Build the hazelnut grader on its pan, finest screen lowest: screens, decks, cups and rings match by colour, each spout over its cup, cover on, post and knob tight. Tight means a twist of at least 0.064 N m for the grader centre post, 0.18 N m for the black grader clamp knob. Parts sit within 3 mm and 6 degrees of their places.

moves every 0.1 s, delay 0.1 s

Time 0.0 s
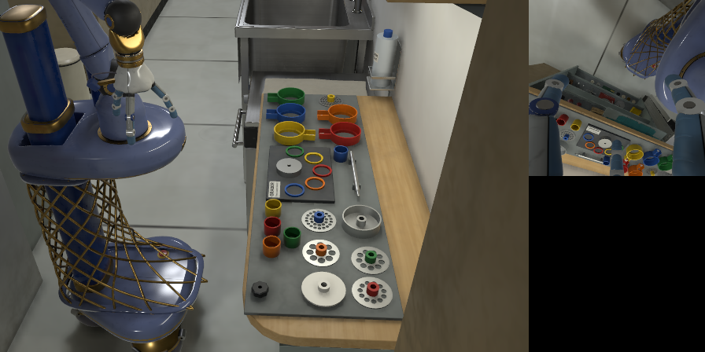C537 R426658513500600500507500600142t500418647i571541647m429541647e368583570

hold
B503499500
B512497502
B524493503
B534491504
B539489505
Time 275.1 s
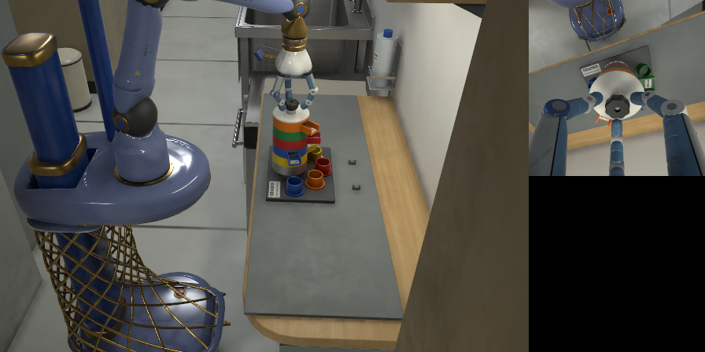C537 R518660541500600500561500579046t500469646i527515646m473516647e440581524

R500500500500439500500
R500500501500439500500e502501493
R500500500500439500500
R500499500500439500500
R499500500500439500500
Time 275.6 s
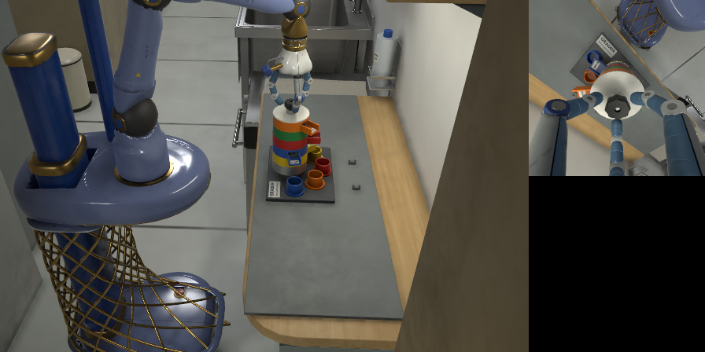C537 R518659541500600500458500591046t500469646i527515646m473516647e440582521

R499500500500443500500
R499500499500464500500
R500500500500486500500
hold
hold
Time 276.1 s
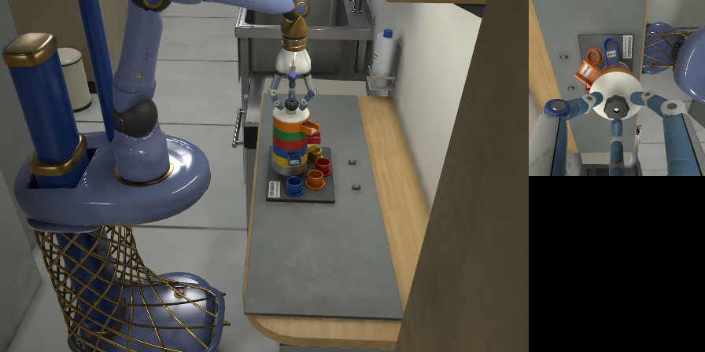C537 R517660541500600500417500555046t500469646i527515646m473516647e441582520

R500500500500501499500t500502500i498499500m503499500
R500500500500502500500t500504500i497498500m505497500
R500499500500504500500
R501499500500505500500t500504501i497498501m505497500
R500499500500510500500t500504501i497498501m505497500
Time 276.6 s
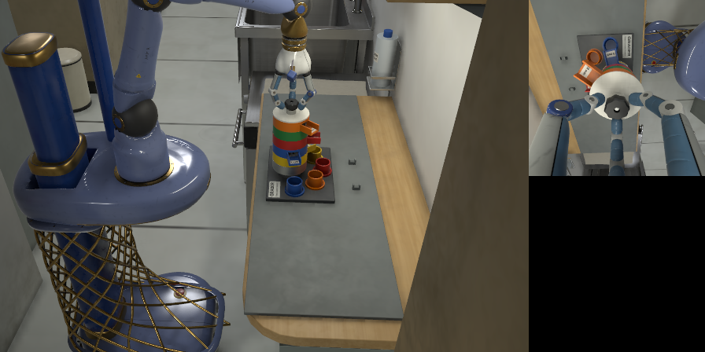C537 R518659542500600500420500559038t500473646i524514646m477513647e440582520

R500500500500517500500t500505500i496498500m505497500
R500500499500531500500i495497500m501500500
R499500499500544500500t500502499i498499499m502499499
R499500499500552500500t500510496i489494495m512492494
R500500500500553500500t500517492i479490489m523485487
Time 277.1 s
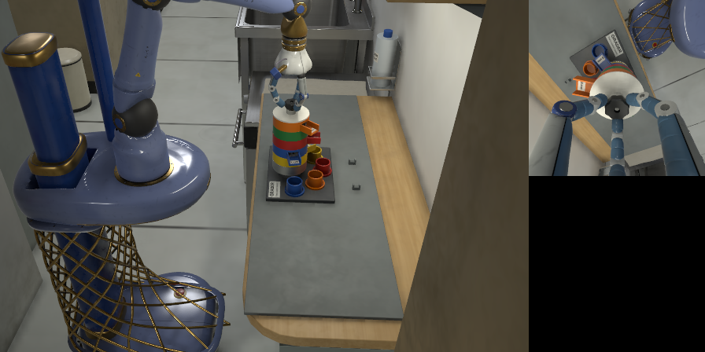C537 R517660541500600500468500595032t500476647i521511647m479513647e440581522

R501500500500554500500t500522489i473487484m529481481
R500499500500553500500t500521490
R500499500500554500500m527481482
R501499500500553500500i473489484
R500499500500553500500i473490485
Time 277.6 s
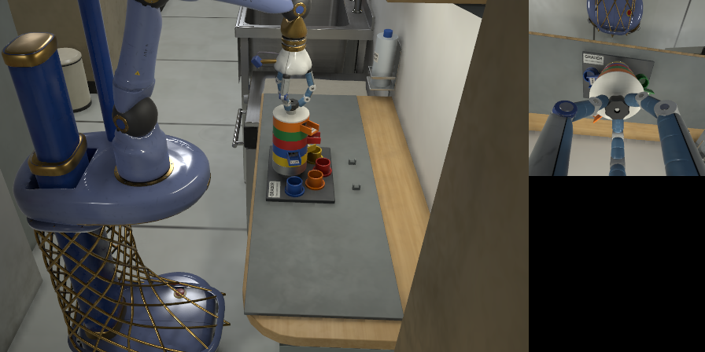C537 R517660541500600500559500581029t500478646i521509646m481513647e439581524

R500499500500554500500
R500499499500554500500
R501499499500554500500i472490485m526481483
R501499499500553500500
R501499499500552500500i472491485m526480482
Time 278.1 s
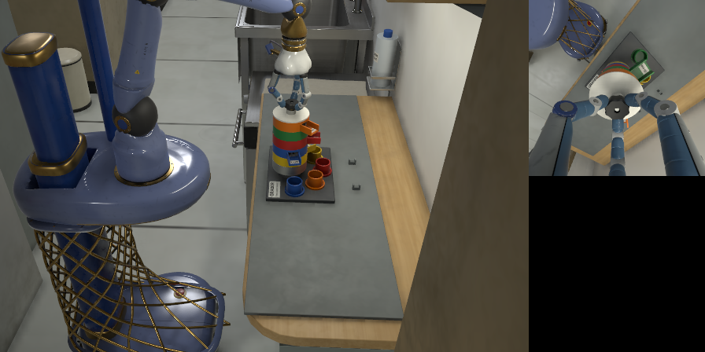C537 R517660541500600500600500498029t500478646i520510646m481513647e439581526

R500499499500547500500
R500499499500541500500
R500499499500537500500i471492485m526480482
R500499498500537500500
R500499498500537499500
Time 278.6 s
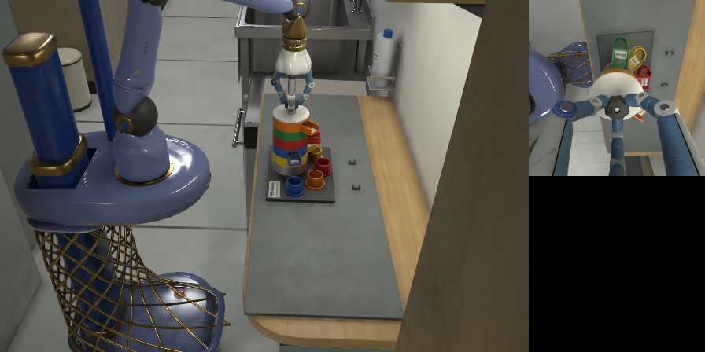C537 R517660542500600500572500431029t500478646i520510646m481513647e439581527

R500499499500537499500
R500499499500537500500i471494485m526479482
R500499499500535500500
R500499499500530500500
R499499499500524500500
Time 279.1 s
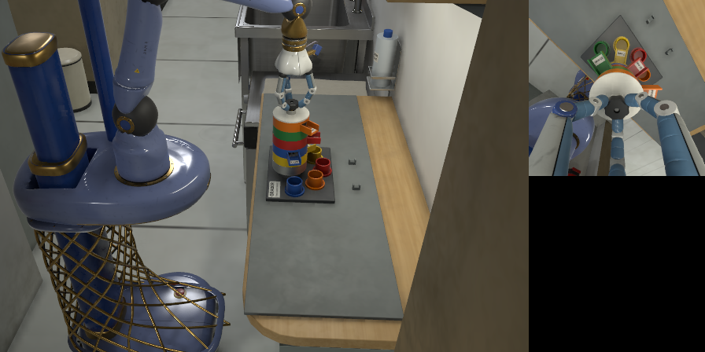C537 R517660542500600500518500402029t500478646i520510646m481513647e439581527

R499499499500521500500
R499499499500520500500
R500500499500515500500t500520491i470495485m525478482
R500500499500510500500
R499499499500508500500
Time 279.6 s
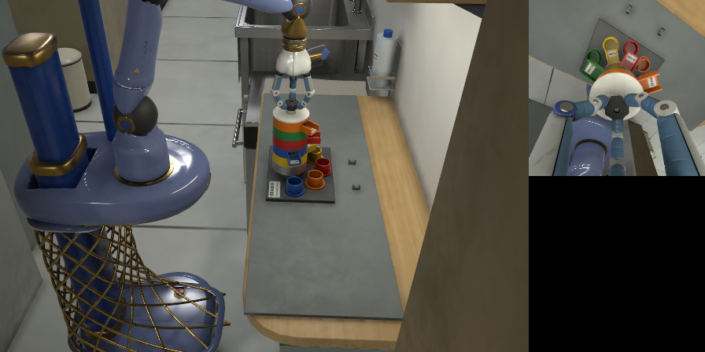C537 R517660542500600500489500401029t500478646i520510646m480513647e439581528

R499500499500508500500
R499500499500507500500
R499500499500507500500i470496485m525478482
R499500499500507500500
R499499499500508500500
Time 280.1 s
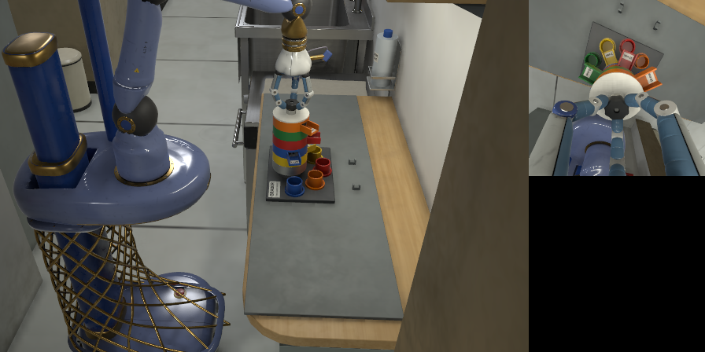C537 R517660542500600500478500403029t500478646i520510646m480512647e439581528

R499499499500508500500
R499499499500507500500
R499499499500507500500i470497485
R499499499500507500500
R499499499500507500500
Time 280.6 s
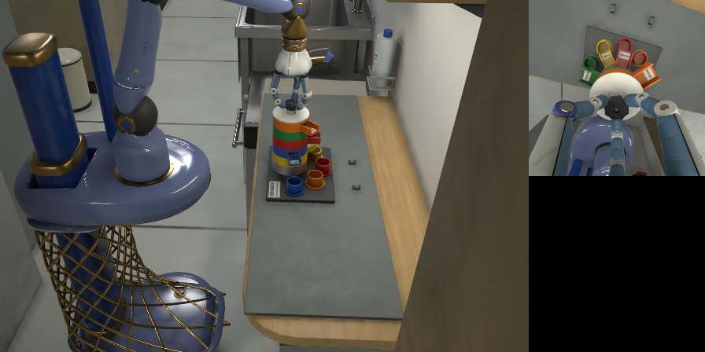C537 R517660542500600500466500406029t500478646i520510646m480512647e439581528

R499499499500508500500
R500500500500498500500
Rt500519491i470498485m525477481
hold
hold
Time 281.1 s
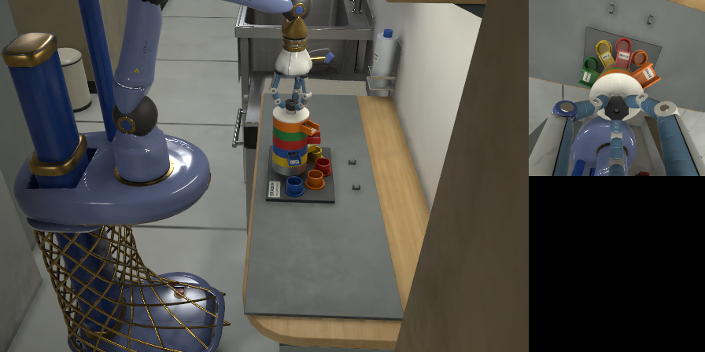C537 R518660542500600500466500406029t500478646i519511646m479512647e439581528

hold
Rt500510496i486496494m514488492
Rt500501500i499500500m501500500
Rt500499500i501501500m499500500
Rt500498500m499500500
R499500499i501502500m498500500
Rt500498500i501502500m498501500
Rt500491500i507505500m493504500
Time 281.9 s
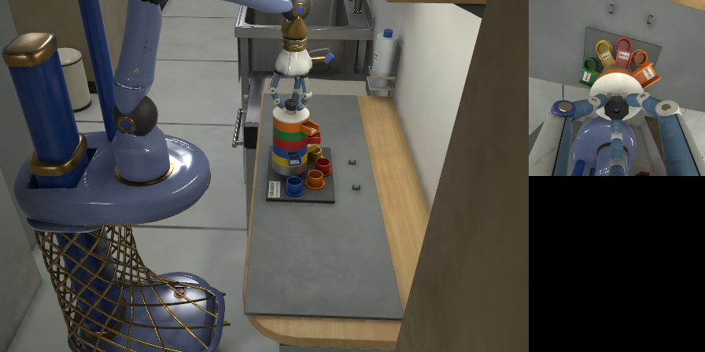C537 R517660541500600500466501406035t500475647i522512646m477513647e439581528

Rt500484500i513508500m489507500
Rt500482499i515508500m487508499
Rt500489500i511506500
Rt500496500
Rm498501500
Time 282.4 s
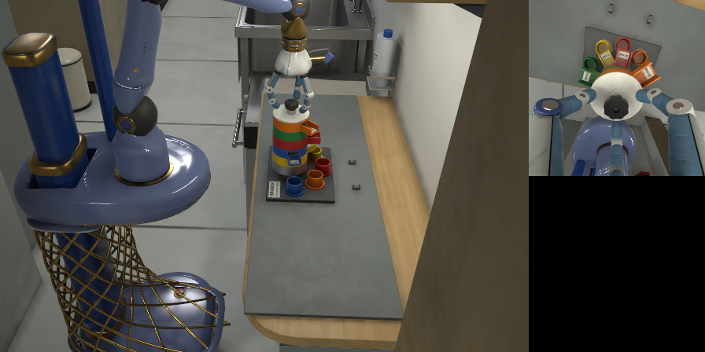C537 R517660541500600500466500406069t500456646i536521647m464521646e439581528

R500495500
R499486500
R494478500500496500500
R485474500500490500500
R473477500500481500500
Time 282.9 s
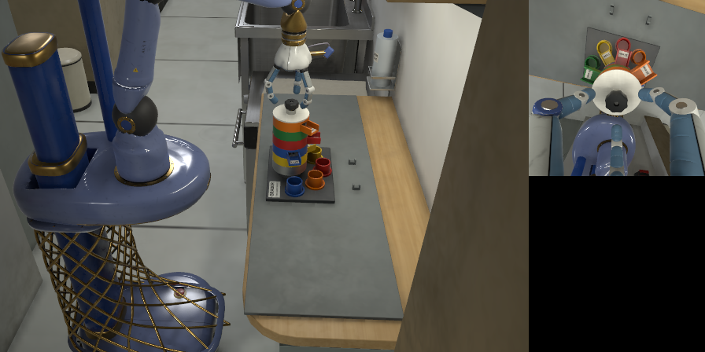C537 R516654541501600500469501405070t500457647i537522646m463522647e434580529

R461486500500471500500
R456494501500467501500
R459498502500468501500
R467500502500473501500
R475501502500480501500
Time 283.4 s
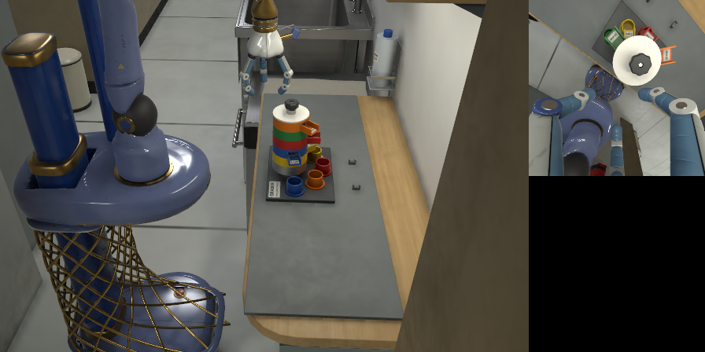C537 R496648542501600501519500402070t500457647i537522646m463521647e414578533

R484501502500488501500
R493501501500494501500
hold
hold
hold
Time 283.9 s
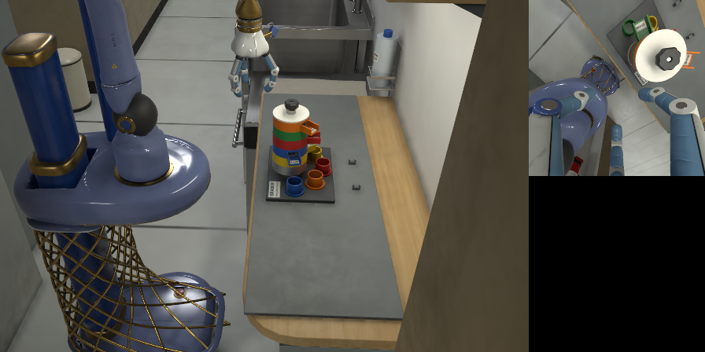C537 R491649542500600501535501406070t500457647i537522646m463521647e410579534

hold
hold
hold
hold
hold
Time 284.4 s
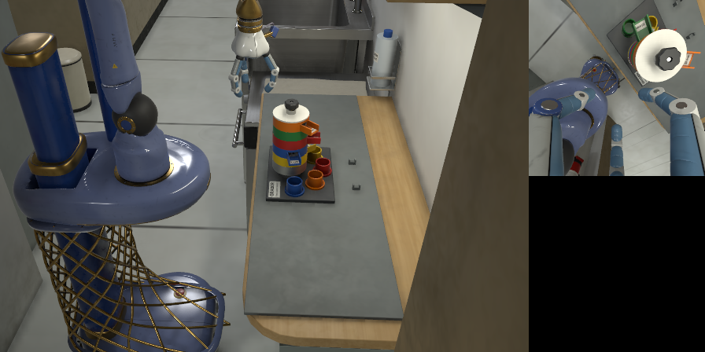C537 R491649542500600501534501406070t500457647i537522646m463521647e410579534

hold
hold
hold
hold
hold
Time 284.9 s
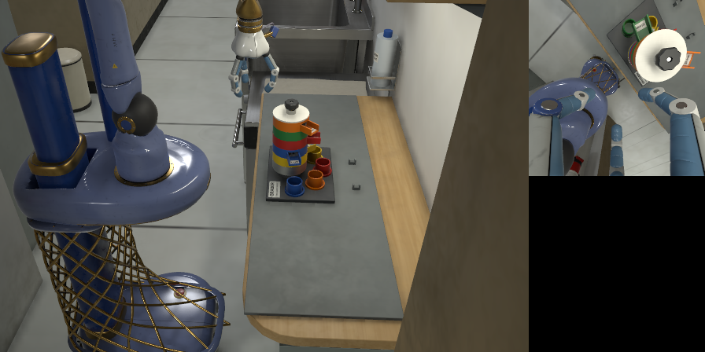C537 R491649542500600501534501406070t500457647i537522646m463521647e410579534

done
